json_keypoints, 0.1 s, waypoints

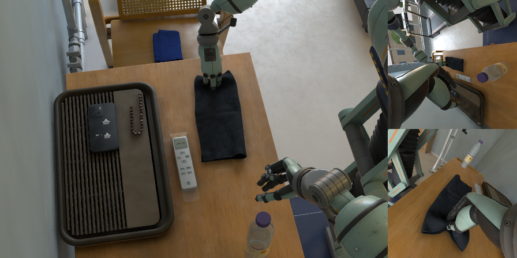R 442 -377 18, -2 0 -100, 7 100 0, 0, tips 15 37 126, 25 50 126, 7 53 126, -10 40 61. L 440 188 349, 73 -11 -68, 42 85 32, 25, tips 15 -27 124, 23 -66 125, 6 -67 125, -10 -40 66. Camera 691 818 1578, -8 -55 -83, -99 15 0
{"right": {"points": [444.1, -377.9, 138.3, 441.4, -387.3, 18.3, 442.8, -367.3, 18.4], "thumb": [14.7, 36.9, 125.6], "index": [25.1, 50.1, 125.7], "middle": [6.6, 52.6, 125.7], "ring": [-10.0, 40.4, 60.7]}, "left": {"points": [353.0, 201.7, 430.3, 450.0, 207.5, 356.4, 431.0, 169.4, 342.1], "thumb": [15.3, -26.6, 124.3], "index": [23.3, -66.3, 125.1], "middle": [5.9, -66.7, 125.0], "ring": [-9.7, -40.1, 65.7]}}

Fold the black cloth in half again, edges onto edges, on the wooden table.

{"right": {"points": [444.1, -375.5, 143.3, 441.2, -386.2, 23.4, 442.8, -366.3, 23.2], "thumb": [19.9, 76.3, 104.9], "index": [17.4, 30.7, 115.9], "middle": [4.5, 35.8, 115.1], "ring": [-10.0, 41.6, 56.7]}, "left": {"points": [353.8, 199.8, 430.2, 450.8, 206.7, 356.3, 431.8, 168.0, 341.7], "thumb": [14.7, -25.8, 123.8], "index": [23.3, -66.4, 125.1], "middle": [5.7, -67.5, 124.8], "ring": [-9.8, -40.0, 65.7]}}
